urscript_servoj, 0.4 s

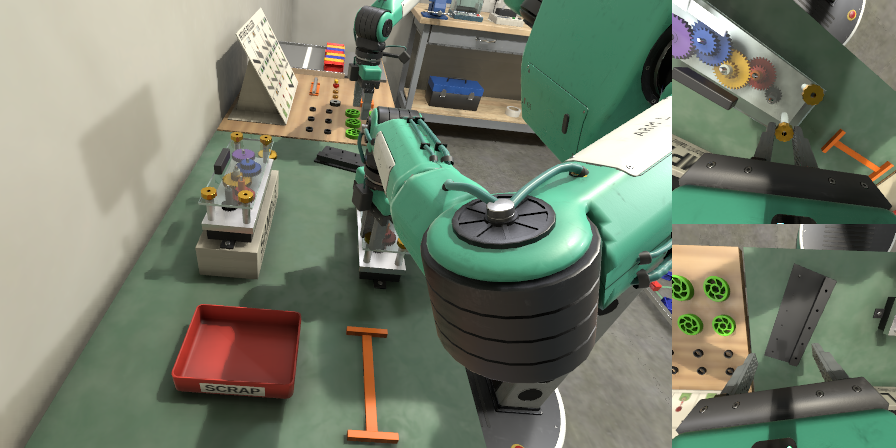R joints 116 71 -138 125 83 -66 41, 432 -366 155, 0 0 -100, -21 98 0, 80. L joints 74 38 -100 123 68 -81 113, 419 113 102, 1 0 -100, -41 91 -1, 25. Torso joints 709. Base. Camera 519 657 552, -5 -79 -62, -99 -2 10
servoj([2.0171, 1.2312, -2.4102, 2.1897, 1.4412, -1.1445, 0.7143]) # right
rq_move(70) # right
servoj([1.2971, 0.6549, -1.7463, 2.1530, 1.1847, -1.4087, 1.9731]) # left
rq_move(197) # left
set_torso([0.709])
set_base([0.000, 0.000, 0.0000])

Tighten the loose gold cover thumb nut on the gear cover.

servoj([2.0131, 1.2304, -2.4116, 2.1903, 1.4361, -1.1400, 0.7174]) # right
servoj([1.3780, 0.6369, -1.8427, 2.1498, 1.2129, -1.3443, 1.1452]) # left
rq_move(210) # left
set_torso([0.712])
set_base([0.000, 0.000, 0.0003])
